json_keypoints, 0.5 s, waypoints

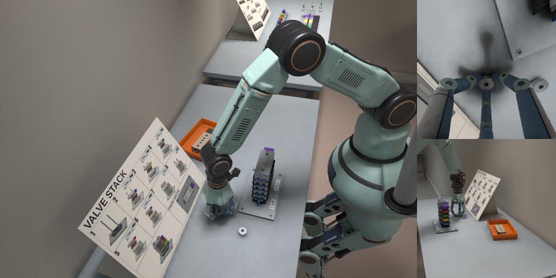R 404 282 15, 0 0 -100, -58 82 0, 22, tips 0 -19 146, 16 9 146, -17 9 146. Base. Camera 208 827 887, 27 -68 -68, -95 -31 -6
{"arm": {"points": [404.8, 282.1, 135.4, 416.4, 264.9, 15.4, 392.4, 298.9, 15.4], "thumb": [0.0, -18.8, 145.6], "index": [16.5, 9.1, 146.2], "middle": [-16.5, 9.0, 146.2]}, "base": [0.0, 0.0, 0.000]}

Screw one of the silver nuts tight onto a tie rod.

{"arm": {"points": [404.8, 282.1, 165.4, 412.3, 270.8, 45.4, 396.6, 293.0, 45.4], "thumb": [0.0, -7.3, 140.0], "index": [0.2, -0.1, 137.0], "middle": [-0.4, 0.0, 137.3]}, "base": [-0.3, 0.0, 0.000]}
